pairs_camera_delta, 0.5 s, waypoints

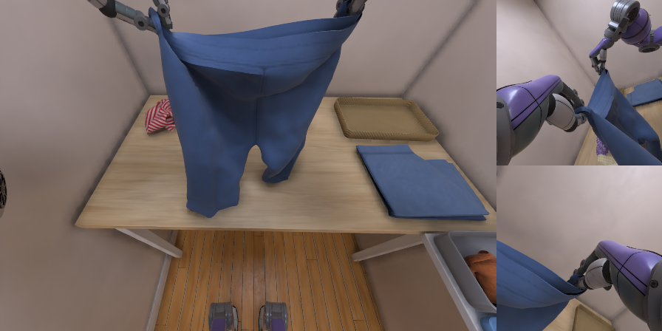R 152 -232 271, -2 19 98, -4 -98 19, 0, tips 12 42 125, 25 51 126, 1 52 126, -10 43 56. L -130 -203 252, 46 28 84, -74 65 19, 0, tips 17 -44 122, 24 -57 125, 6 -54 124, -10 -43 56. Base. Head 0 54. Camera 1315, 0 -58 -81

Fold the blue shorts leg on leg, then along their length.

R: position x=+19 y=-36 z=-66 rotation rx=+9.5 ry=-1.8 rz=-1.2 thumb thumb_x=+6 thumb_y=+29 thumb_z=-12 index index_x=-5 index_y=-13 index_z=-5 middle middle_x=+4 middle_y=-13 middle_z=-7 ring ring_x=+0 ring_y=+0 ring_z=+0 | L: position x=-12 y=-56 z=-51 rotation rx=+2.1 ry=+2.6 rz=-2.6 thumb thumb_x=+0 thumb_y=-15 thumb_z=-7 index index_x=-2 index_y=+9 index_z=-4 middle middle_x=+0 middle_y=+7 middle_z=-4 ring ring_x=+0 ring_y=+1 ring_z=+1 | base forward=+0 left=+0 turn_left=+0.0
